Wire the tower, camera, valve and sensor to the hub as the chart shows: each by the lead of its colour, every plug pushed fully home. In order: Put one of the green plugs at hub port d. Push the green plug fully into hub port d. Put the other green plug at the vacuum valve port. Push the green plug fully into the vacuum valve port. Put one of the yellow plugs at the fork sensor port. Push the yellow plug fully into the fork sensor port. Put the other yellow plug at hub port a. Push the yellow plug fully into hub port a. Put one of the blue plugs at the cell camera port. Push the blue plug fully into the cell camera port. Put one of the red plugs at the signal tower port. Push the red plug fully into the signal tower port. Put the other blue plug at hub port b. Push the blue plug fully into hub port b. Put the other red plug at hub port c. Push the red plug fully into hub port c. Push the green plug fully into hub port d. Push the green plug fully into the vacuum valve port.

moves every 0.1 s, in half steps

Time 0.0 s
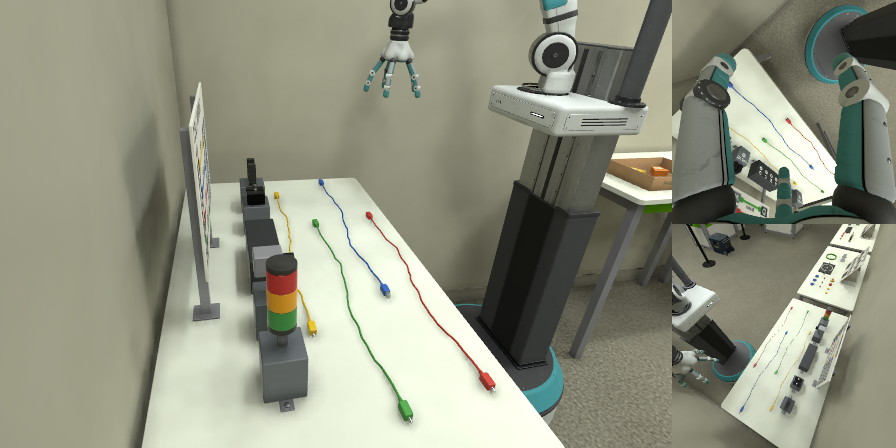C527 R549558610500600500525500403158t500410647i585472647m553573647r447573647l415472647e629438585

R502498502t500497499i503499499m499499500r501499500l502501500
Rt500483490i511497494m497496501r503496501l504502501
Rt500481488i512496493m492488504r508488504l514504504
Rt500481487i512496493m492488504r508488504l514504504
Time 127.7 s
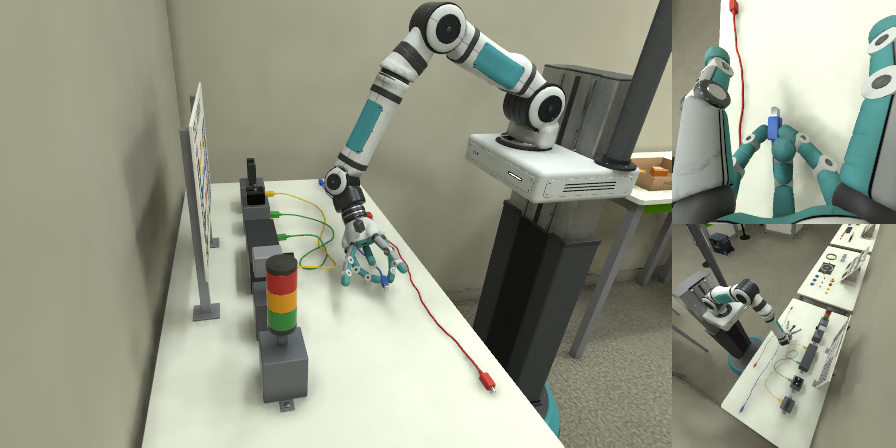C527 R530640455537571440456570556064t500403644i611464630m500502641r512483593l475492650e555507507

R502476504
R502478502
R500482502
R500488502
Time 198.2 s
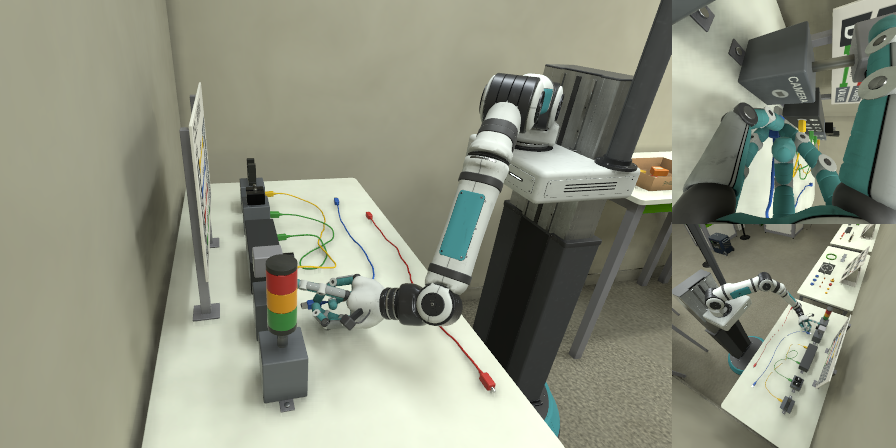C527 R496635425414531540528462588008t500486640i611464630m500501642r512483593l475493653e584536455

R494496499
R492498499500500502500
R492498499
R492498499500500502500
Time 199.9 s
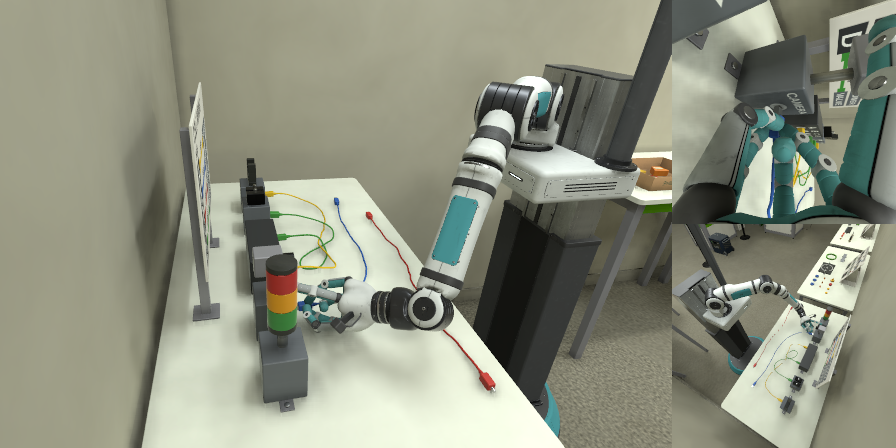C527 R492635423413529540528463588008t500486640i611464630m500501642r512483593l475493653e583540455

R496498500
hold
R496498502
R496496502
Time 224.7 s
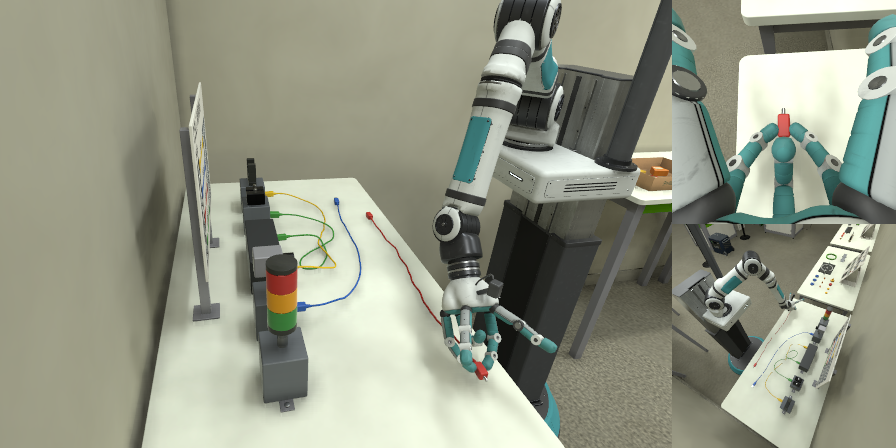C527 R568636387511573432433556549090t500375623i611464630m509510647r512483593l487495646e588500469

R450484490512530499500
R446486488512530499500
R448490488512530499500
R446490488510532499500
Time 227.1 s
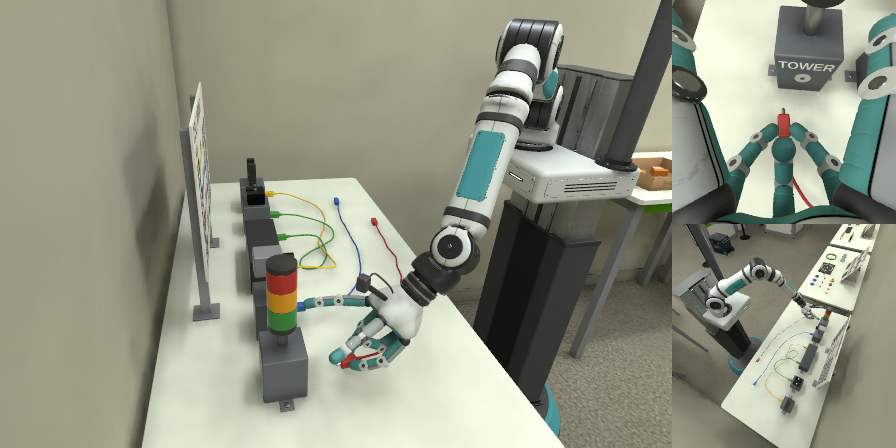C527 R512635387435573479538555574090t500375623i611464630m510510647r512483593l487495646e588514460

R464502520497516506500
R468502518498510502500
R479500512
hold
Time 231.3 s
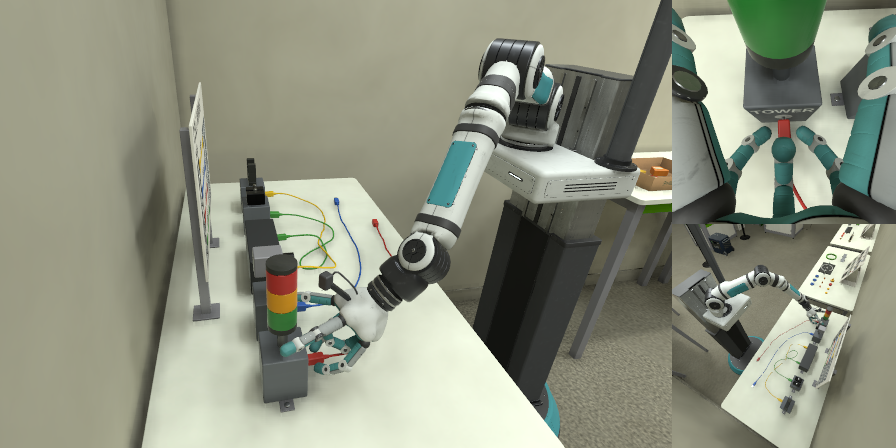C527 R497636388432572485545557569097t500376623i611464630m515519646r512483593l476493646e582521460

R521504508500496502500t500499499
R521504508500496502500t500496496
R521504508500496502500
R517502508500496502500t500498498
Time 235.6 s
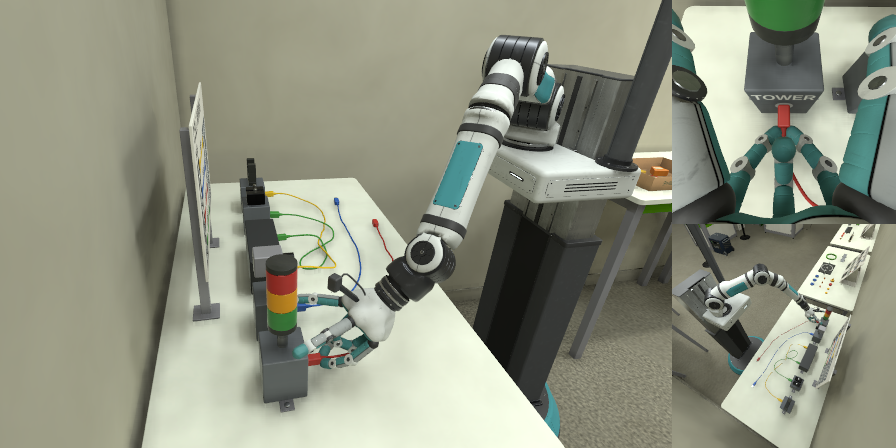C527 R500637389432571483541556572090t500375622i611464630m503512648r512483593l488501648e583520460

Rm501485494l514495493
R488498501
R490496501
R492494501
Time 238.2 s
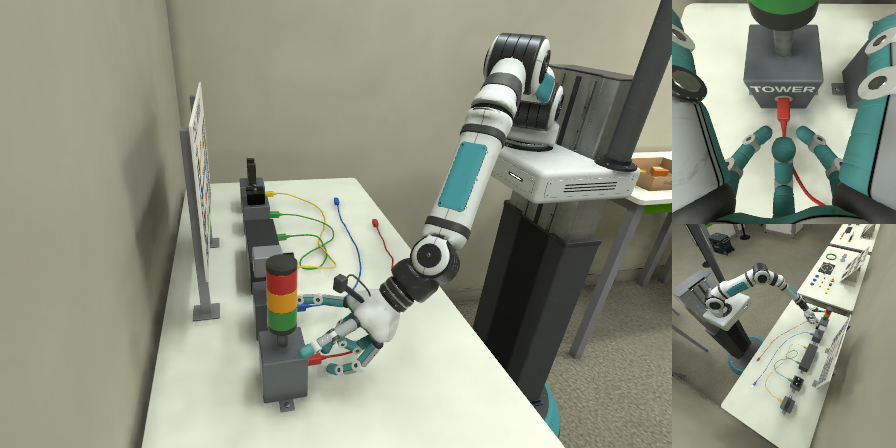C527 R503637390432571483541557571098t500375622i611464630m514520647r512483593l477493647e584519460

R534456512
R550448518502496498500
R560456529506494495500
R565462541507496495500
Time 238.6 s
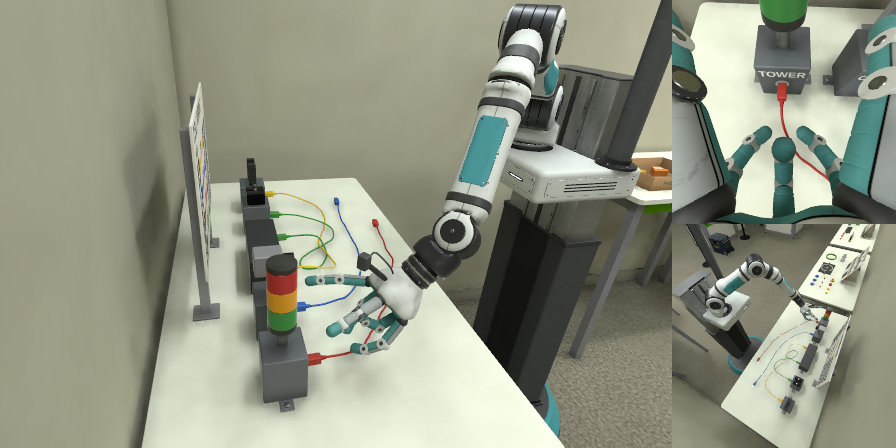C527 R514627394434573482539554574098t500375622i611464630m515520647r512483593l477493647e589507463

R566468551507498495500
R550472567506506495500
R530476583506514495500
R513482593504520496500
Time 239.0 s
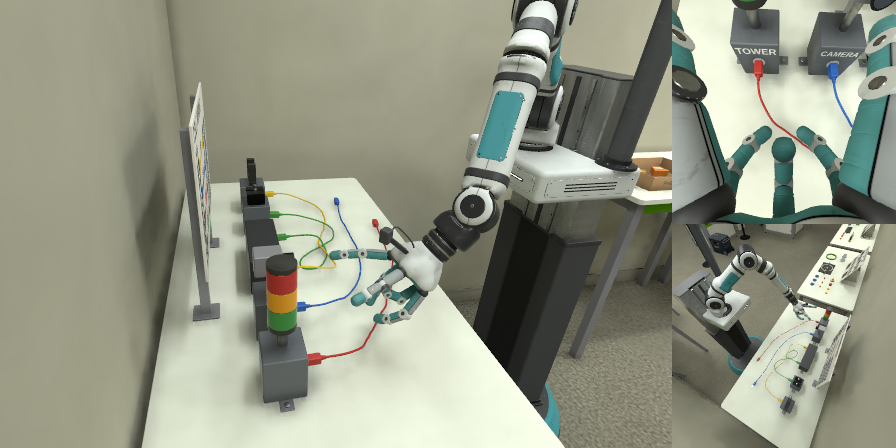C527 R523622409435575488545550574098t500375622i611464630m515520647r512483593l477493647e595495469

R501486598504522496500
R493490599504522498500
R489490598504522498500
R487492598502524498500
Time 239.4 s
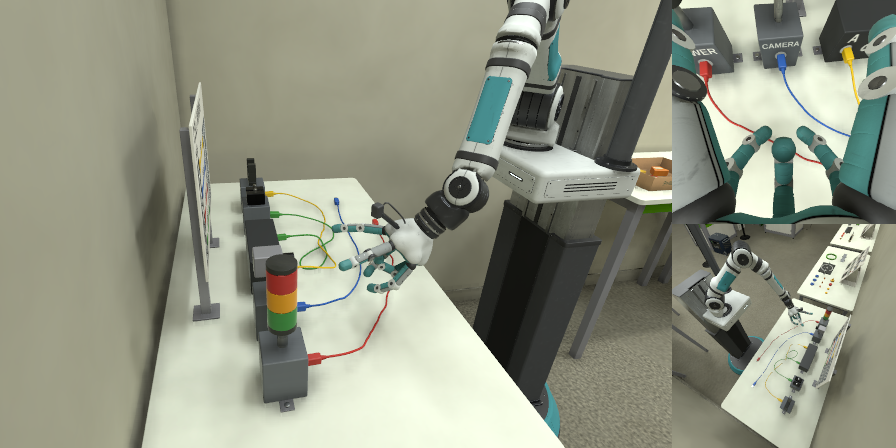C527 R521620430436577500558548566098t500375622i611464630m515520647r512483593l477493647e594488476

R487492598502524500500
R487492596502524500500
R489492596502526500500
R489494598502526500500
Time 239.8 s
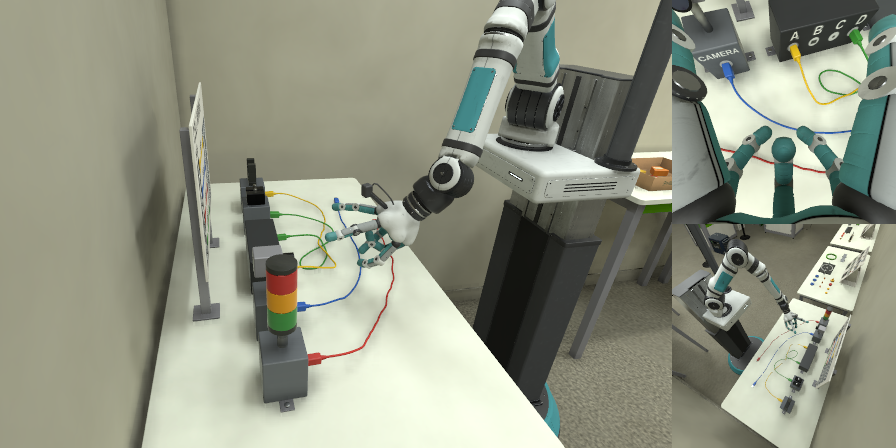C527 R518619451437577512569547555098t500375622i611464630m515520647r512483593l477493647e592484483

R491498598502528500500
R491498596502528500500
R491498598502528500500
R493498599502528502500
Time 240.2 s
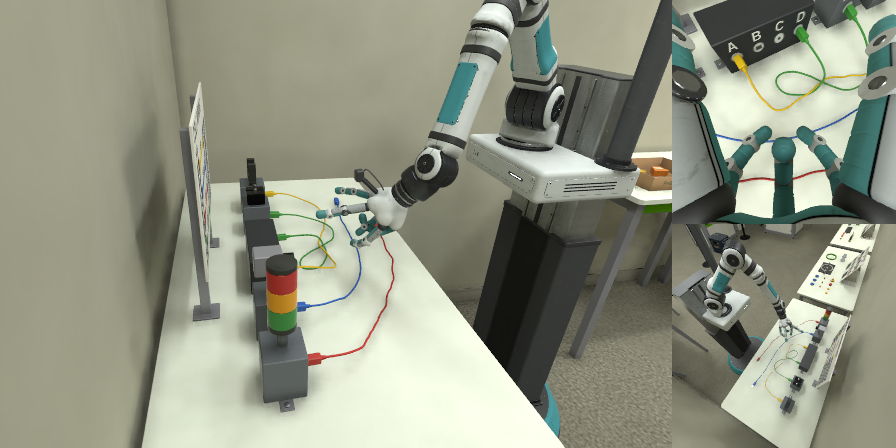C527 R516619472441577526579547540098t500375622i611464630m515520647r512483593l477493647e589482490

R493498597502530502500
R493500597502530502500
R493502597502530502500
R495504597500532502500
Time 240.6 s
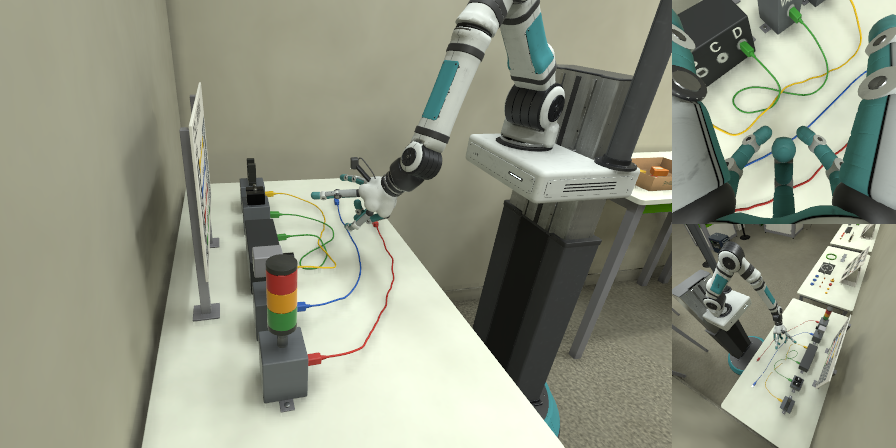C527 R515619493448576539585547522098t500375622i611464630m515520647r512483593l477493647e585481496

R495504597500532504500
R493506597502532504500
R493506597502532504500
R493508597500532504500
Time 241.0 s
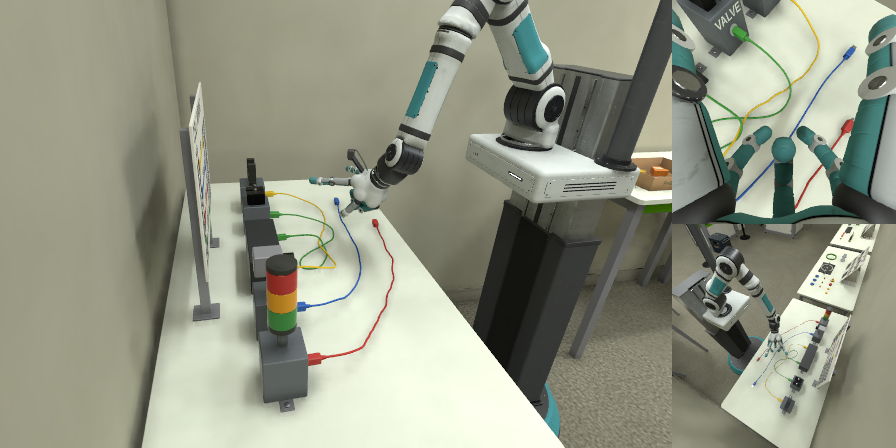C527 R513621514457575550587550501098t500375622i611464630m515520647r512483593l477493647e580482502

R495508595500532504500
R495508595502532504500
R495510595503532506500
R493510593501532506500
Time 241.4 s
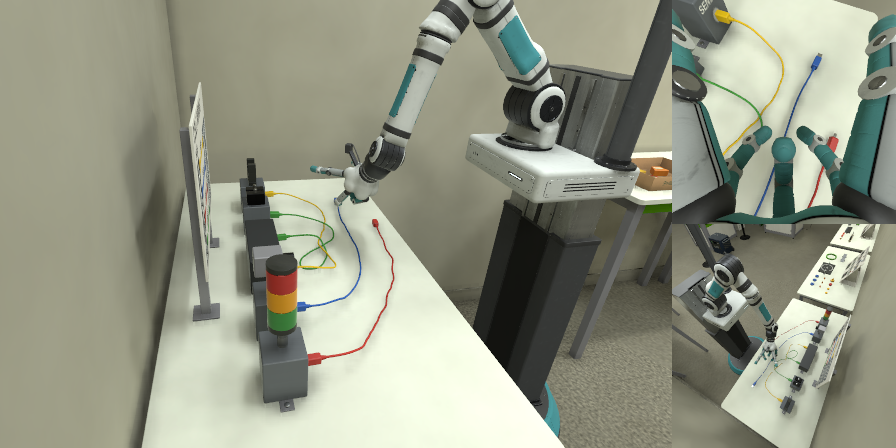C527 R512623534467573560583553481098t500375622i611464630m515520647r512483593l477493647e573484509

R492510591501532506500
R492512589503532506500
R492518587503530506500
R492524584503526506500
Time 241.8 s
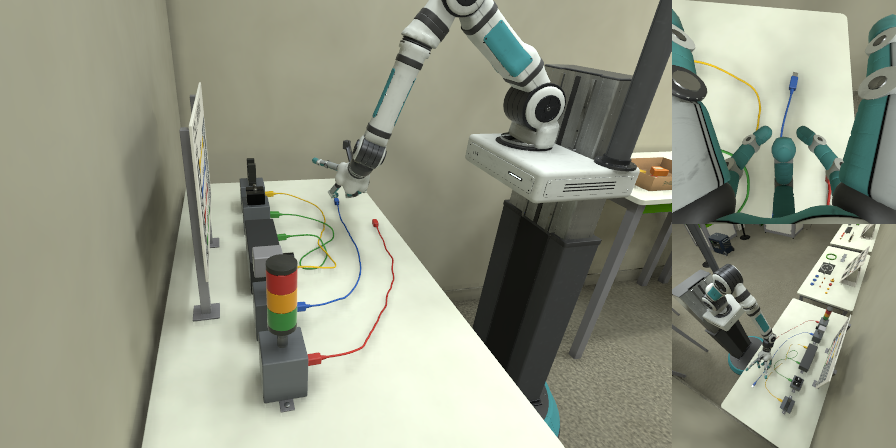C527 R510627553479571567574556463098t500375622i611464630m515520647r512483593l477493647e566489518

R493528579502524504500
R494530571500520502500
R495530565500516502500
R497530559500512502500
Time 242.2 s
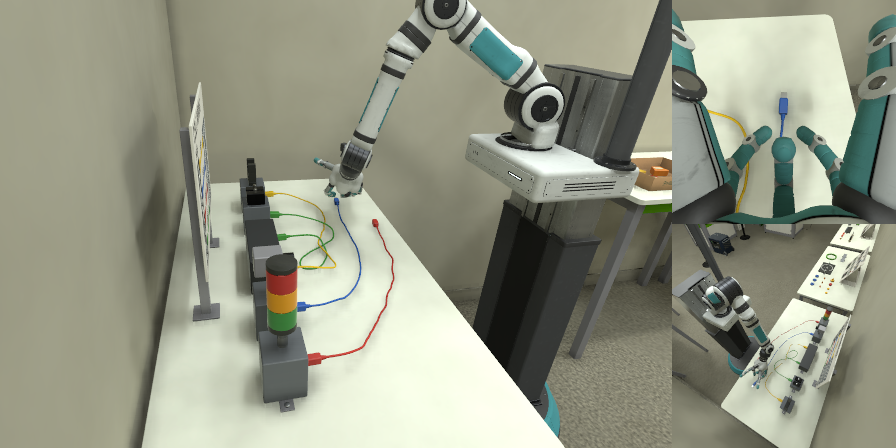C527 R509634568488571570568557453098t500375622i611464630m515520647r512483593l477493647e559496526

R498528549500510500500
R499516528500506500500
hold
hold
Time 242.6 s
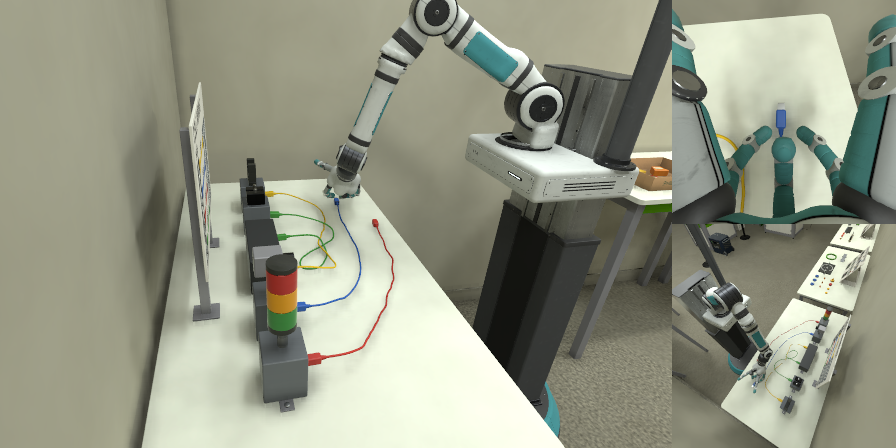C527 R508637573491571570566557451098t500375622i611464630m515520647r512483593l477493647e556500530

R502498500
hold
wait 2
R502500498
hold
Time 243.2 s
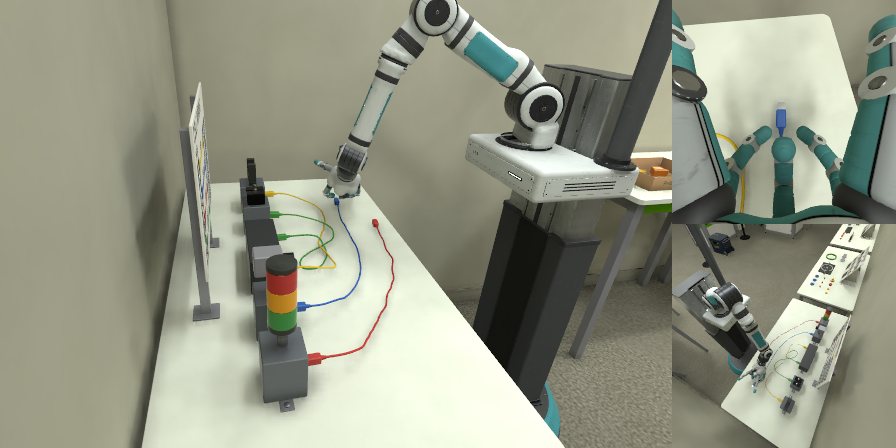C527 R508637573491571570566557451098t500375622i611464630m515520647r512483593l477493647e556500530

hold
R500498502
hold
R500502504
R501508506
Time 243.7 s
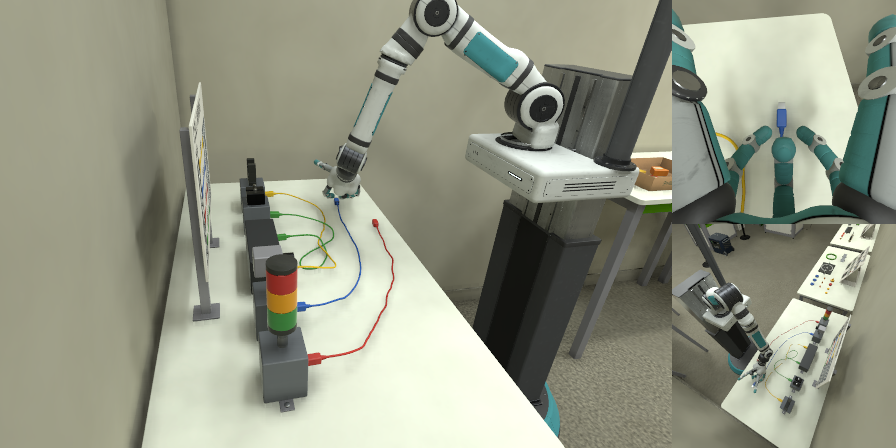C527 R508637573491571570566557451098t500375622i611464630m515520647r512483593l477493647e556500530

R499514510
R498518514
R498520514
R498520514
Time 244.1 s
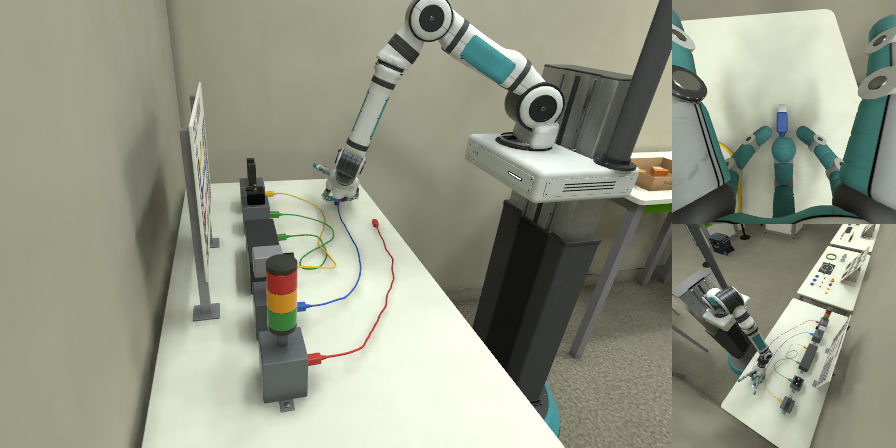C527 R507641576491571570566557451098t500375622i611464630m515520647r512483593l477493647e554503531

R498518514
R499516512
R499510508
hold
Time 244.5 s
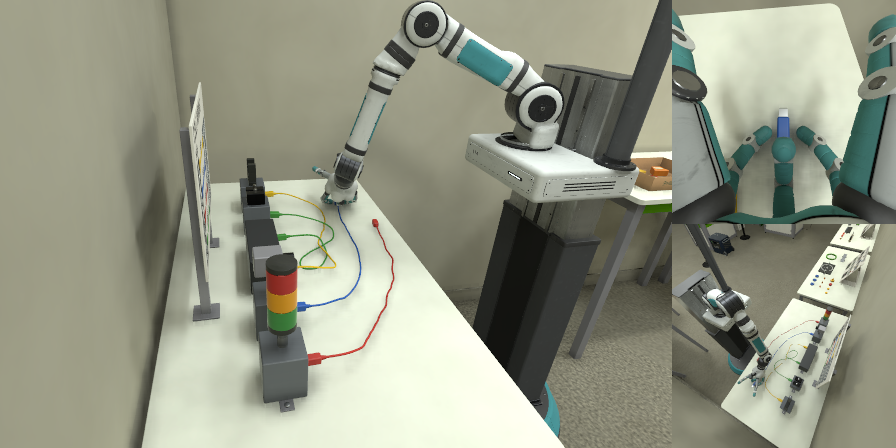C527 R506645578491571570566557451098t500375622i611464630m515520647r512483593l477493647e552507533

R502500502
hold
hold
Rm497495500l506502500
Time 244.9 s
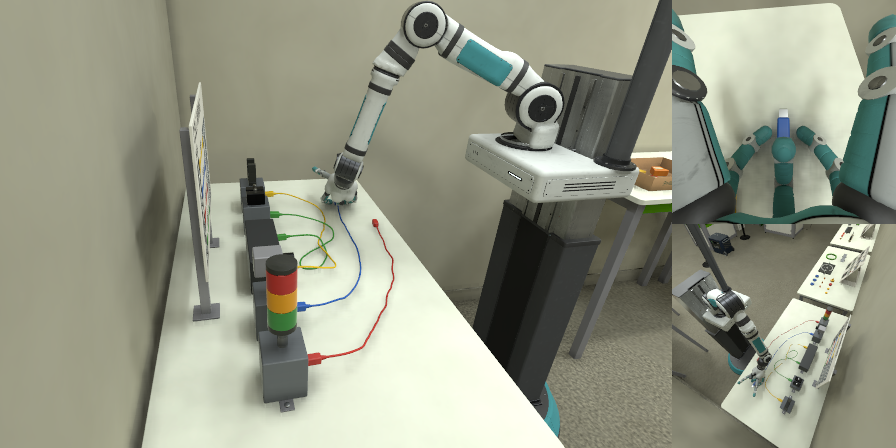C527 R507645578491571570566557451098t500375622i611464630m514520647r512483593l477493647e552507533

hold
Rm496495500l506502500
Rm497496499l504501499
hold
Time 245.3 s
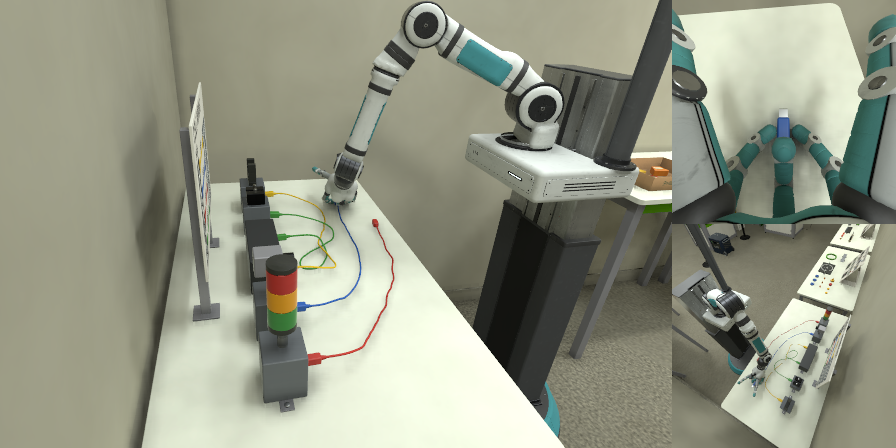C527 R507645578491571570566557451093t500375622i611464630m511514647r512483593l483495647e552507533

hold
Rm499499500
Rl501500500
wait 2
Rm494491495l510503495
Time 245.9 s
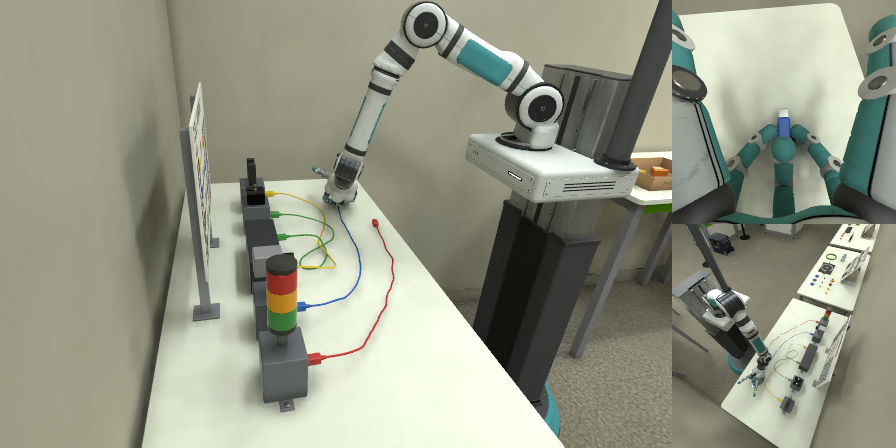C527 R507645578491571570566557451092t500375622i611464630m510513647r512483593l484495647e552507533

Rm493490493l512504493
Rm493490493
Rm491491493l511506493
hold
Rm491493494
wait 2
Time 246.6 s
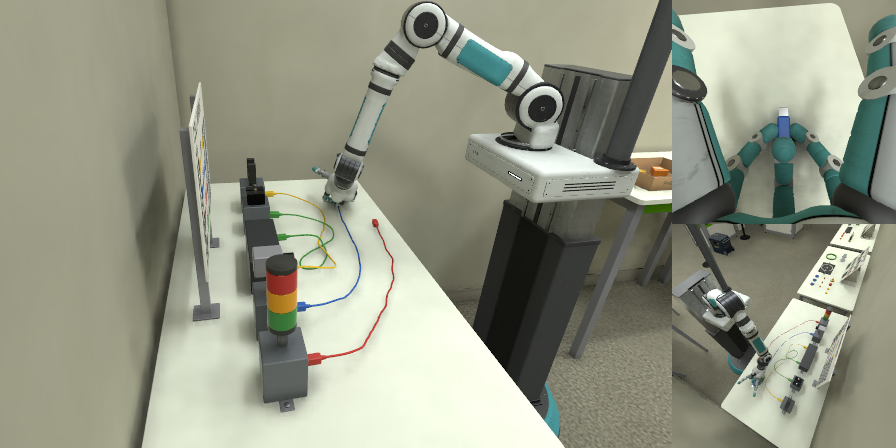C527 R507645578491571570566557451090t500375622i611464630m510510645r512483593l487494645e552507533

hold
R500478500500494500500
R498460498500488500500
R493458495500482500500
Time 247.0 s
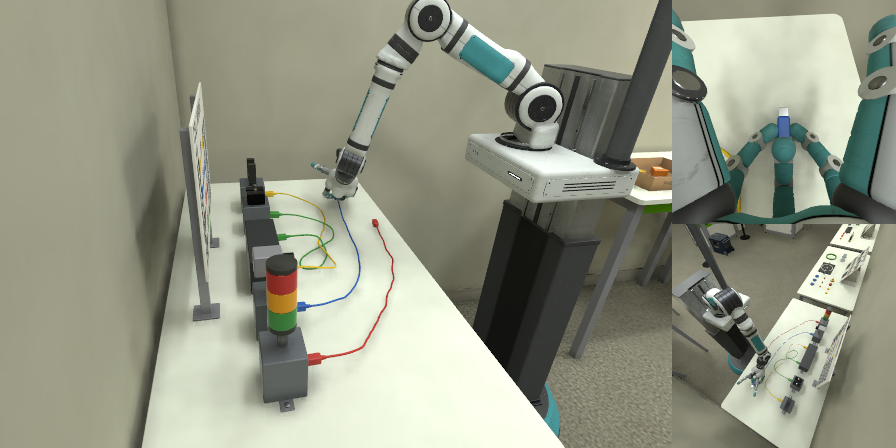C527 R506640578486571569569557455090t500375622i611464630m510510645r512483593l487494645e554503533

R489468491500476500500
R484478488500474500500
R480484484500474500500
R478488480500472502500
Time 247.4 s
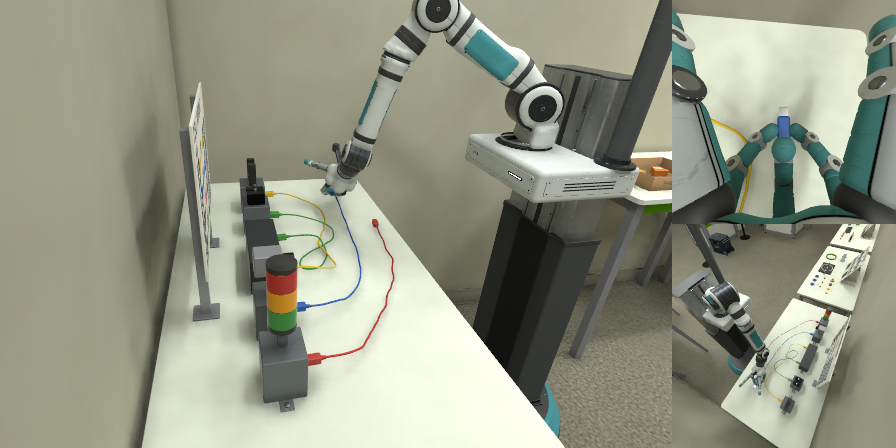C527 R501636575474571566576557469090t500375622i611464630m510510645r512483593l487494645e558498532

R476488481500470502500
R477488478500470500500
R477490478500470500500
R477490478498470500500
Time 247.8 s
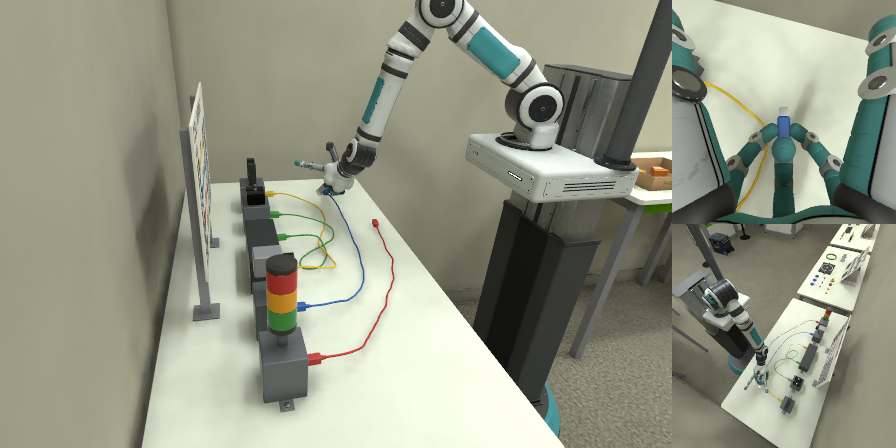C527 R495634570459571558581557487090t500375622i611464630m510510645r512483593l487494645e560495532

R479492478498470500500
R481492478500470500500
R481492476500468502500
R483492476498468502500
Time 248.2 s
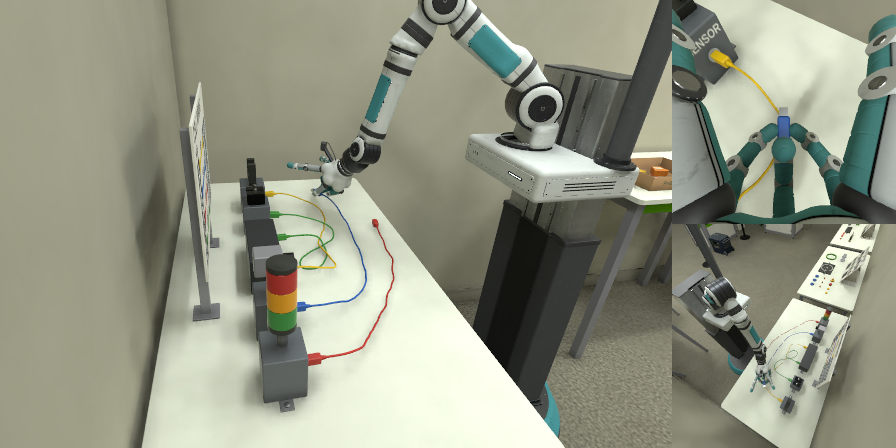C527 R491632564447571547582557506090t500375622i611464630m510510645r512483593l487494645e561494533

R489492473498468500500
R489492471500470500500
R490494469500470500500
R490494467500468500500
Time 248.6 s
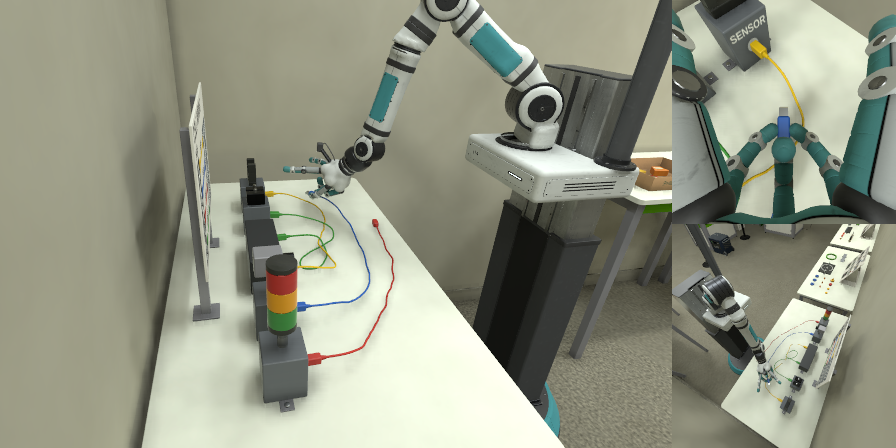C527 R488631557438571534579557525090t500375622i611464630m509510645r512483593l487494645e563492534

R490492467498468500500
R492492463498468500500
R493494460498468500500
R495494458500468502500
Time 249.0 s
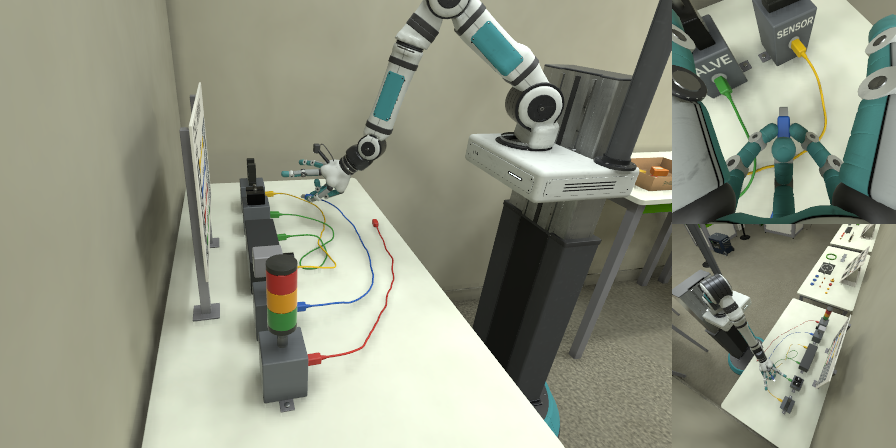C527 R485630548432571518571557542090t500375622i611464630m510510645r512483593l487494645e564490534

R497494456500470502500
R497494454498468500500
R496496452498468500500
R500496450500468500500
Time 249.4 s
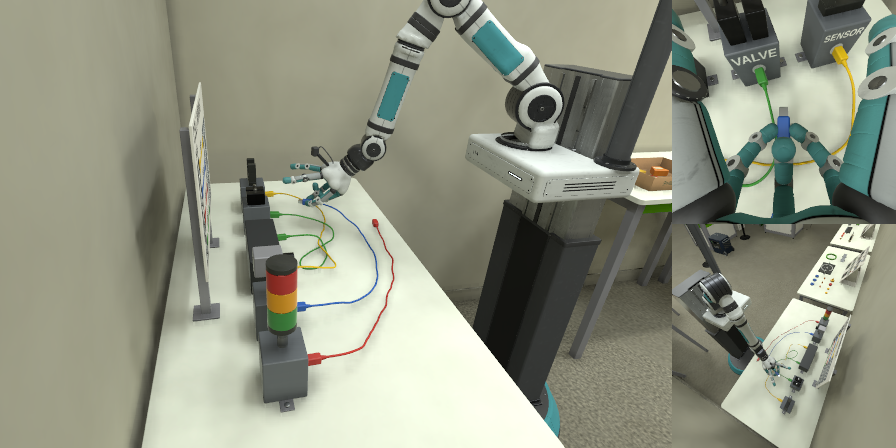C527 R484630538429571502559557557090t500375622i611464630m510510645r512483593l487494645e564490534

R502498445500468500500
R506496445498468500500
R507498443498470500500
R509498441498470500500
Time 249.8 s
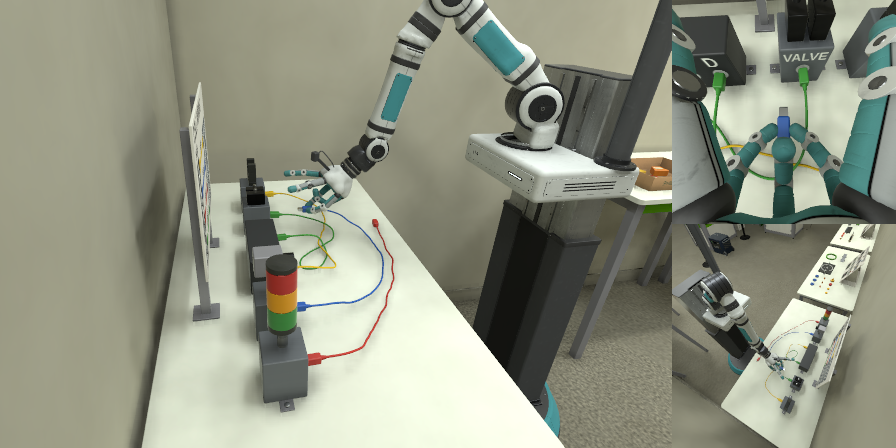C527 R485629525431571486544557569090t500375622i611464630m510510645r512483593l487494645e565489533

R511498436498468500500
R512498432500470500500
R512498428500472500500
R511498424498480500500
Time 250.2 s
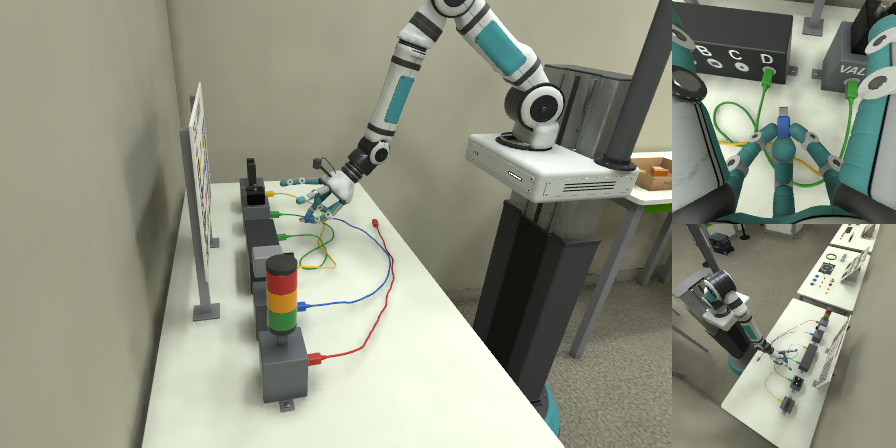C527 R488629509435571472529557577090t500375622i611464630m510510645r512483593l487494645e564490529

R512500426498488500500
R514500426
R514500426500500500500
R514504426500506500500
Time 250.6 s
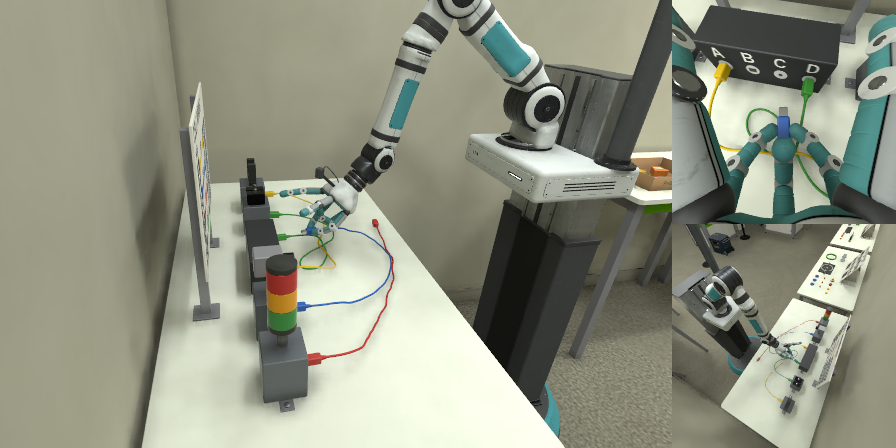C527 R490630493436571470527557578090t500375622i611464630m510510645r512483593l487494645e565490519

R512508428498510500500
R507510435498512500500
R499512442500514500500
R485516453500516500500
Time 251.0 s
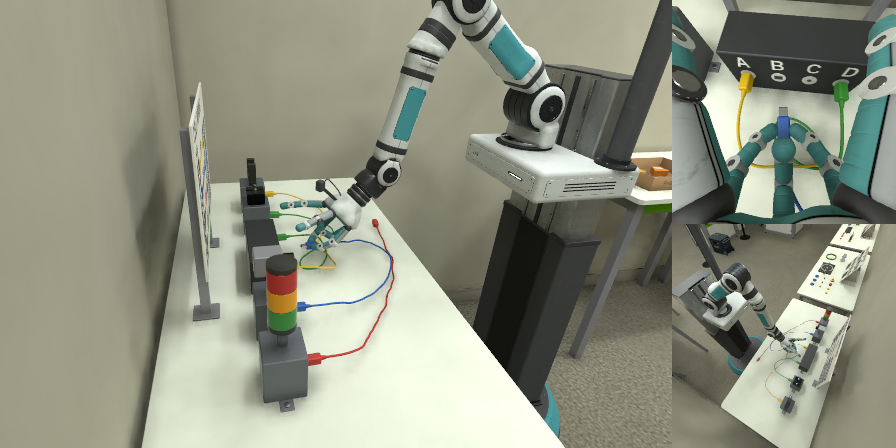C527 R490633479434571476534557575090t500375622i611464630m510510645r512483593l487494645e566492508

R470516463500516500500
R465518472500516500500
R467514480500512500500
R481508490500508502500
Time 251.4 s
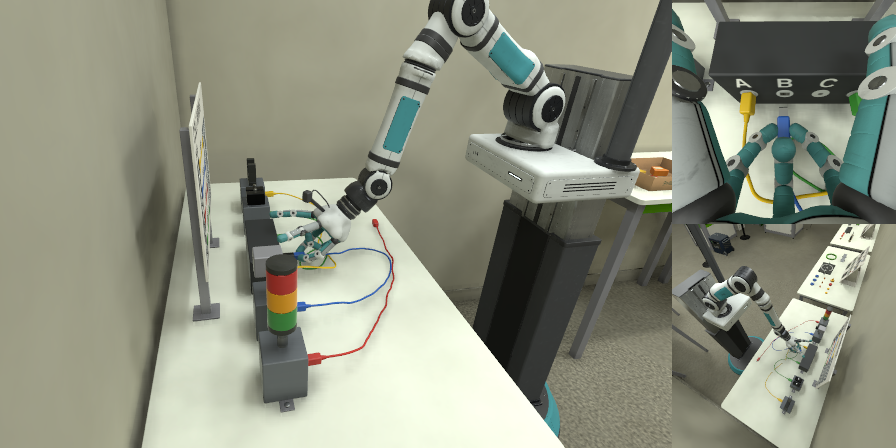C527 R483637473432571483542557571090t500375622i611464630m510510645r512483593l487494645e564498501

hold
hold
hold
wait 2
R500496504
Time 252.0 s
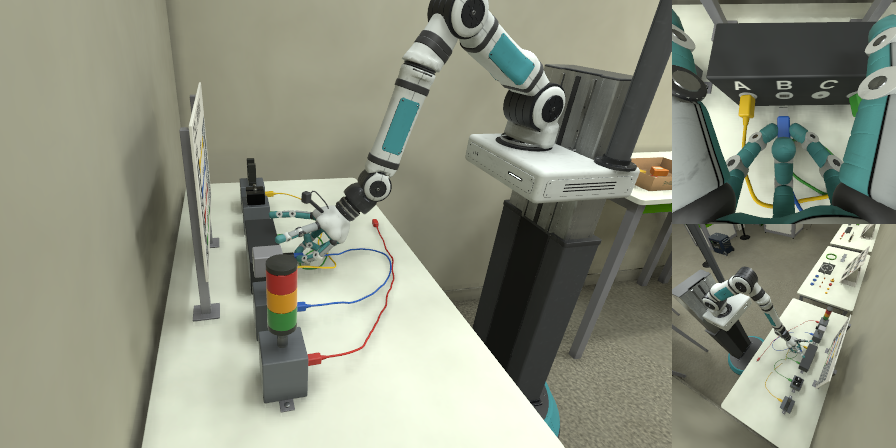C527 R483637473431571484542557570090t500375622i611464630m510510645r512483593l487494645e563499500

hold
hold
hold
R498498502502500500500
R494498501504500500500
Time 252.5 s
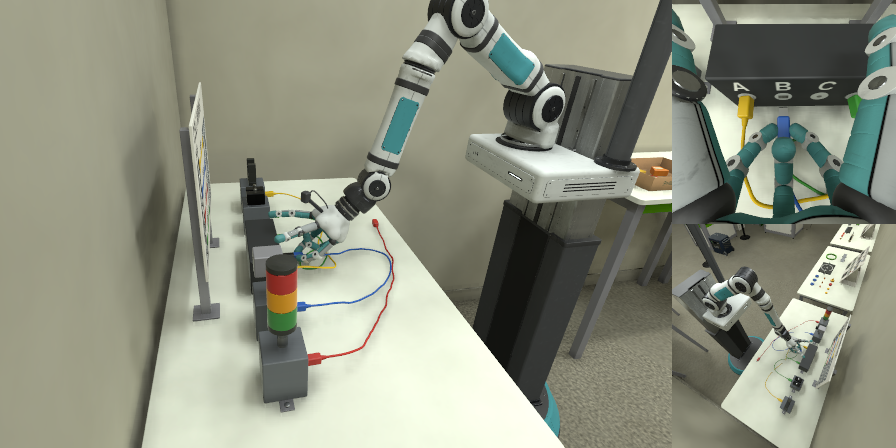C527 R482637473431571485542556571090t500375622i611464630m510510645r512483593l487494645e563499500

R490498499506500501500
R490498499506500501500
R492498499506500501500
R492496499504500502500
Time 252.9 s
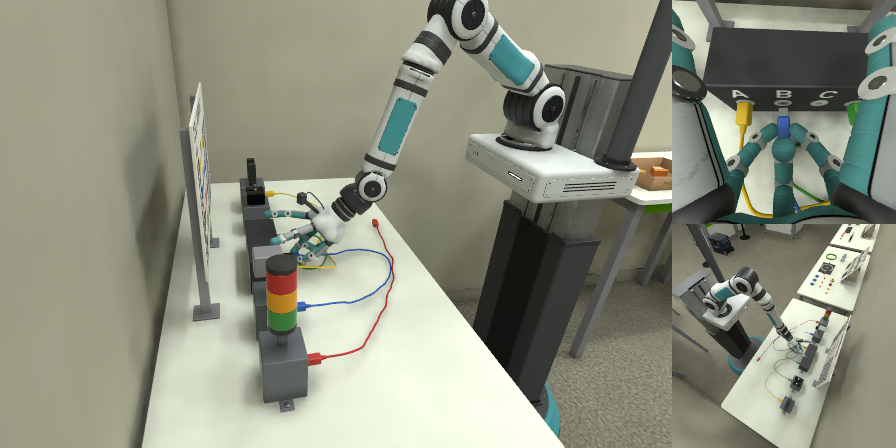C527 R480637473431571488542553574090t500375622i611464630m510510645r512483593l487494645e563500499

R496496500502500502500
R500498502
hold
hold
R498498502
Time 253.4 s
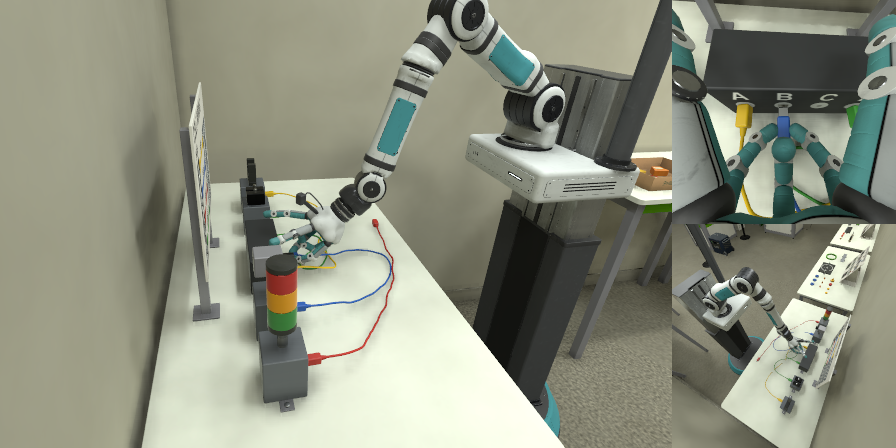C527 R479637472430571488541553574090t500375622i611464630m510510645r512483593l487494645e563500499

R498498500
R496498500
R496496500
R496496502
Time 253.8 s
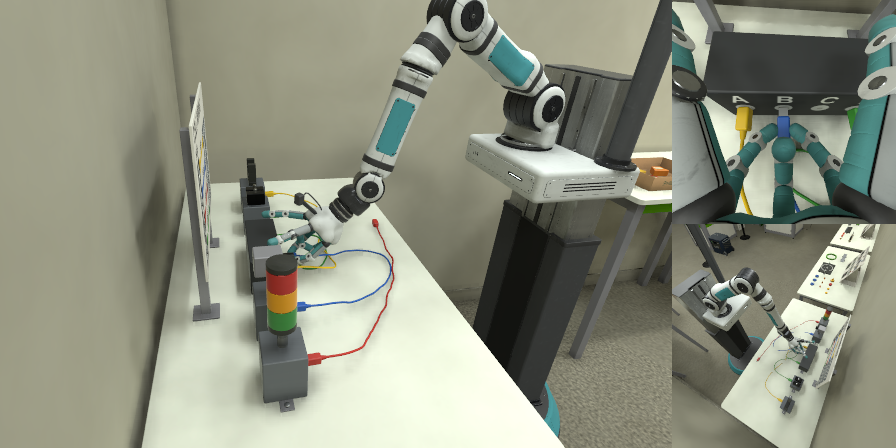C527 R478637472430571488541553574090t500375622i611464630m510510645r512483593l487494645e563500499

R498496502
R496498500
R496496500
R496496500
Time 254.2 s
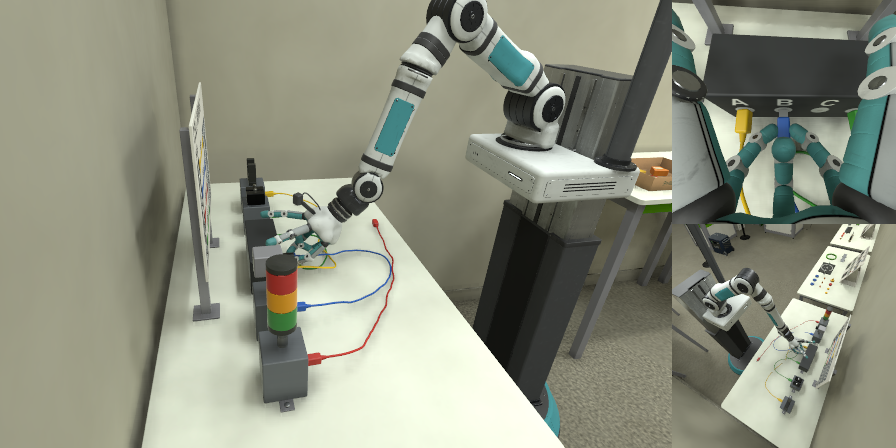C527 R478636472430571488541553574090t500375622i611464630m509510645r512483593l487495645e563501499

R494496501
R494496501
R492496501
hold
